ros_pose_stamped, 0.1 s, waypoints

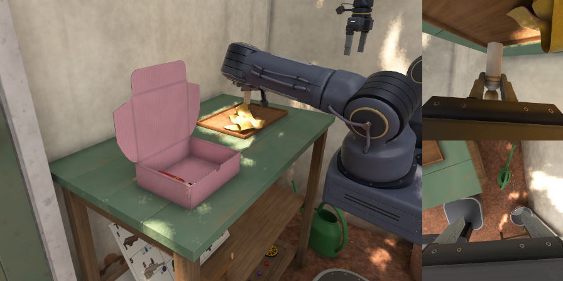R 385 -411 257, 0 0 -100, 0 -100 0, 110. L 686 -143 97, 79 -45 -42, 50 87 0, 27. Base. Camera -128 836 427, 66 -63 -41, -69 -73 0
right_pose: {position: {x: 0.3847, y: -0.4112, z: 0.2567}, orientation: {x: -1.000, y: 0.000, z: 0.001, w: 0.001}}
right_gripper: {position: 0.1100}
left_pose: {position: {x: 0.6861, y: -0.1433, z: 0.0966}, orientation: {x: 0.220, y: 0.814, z: -0.137, w: 0.519}}
left_gripper: {position: 0.0267}
base: {forward: 0.0000, left: 0.0000, turn_left: 0.000}

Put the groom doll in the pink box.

right_pose: {position: {x: 0.3841, y: -0.4108, z: 0.2568}, orientation: {x: -1.000, y: 0.000, z: 0.001, w: 0.000}}
left_pose: {position: {x: 0.6785, y: -0.1388, z: 0.1407}, orientation: {x: 0.217, y: 0.815, z: -0.138, w: 0.519}}
left_gripper: {position: 0.0213}
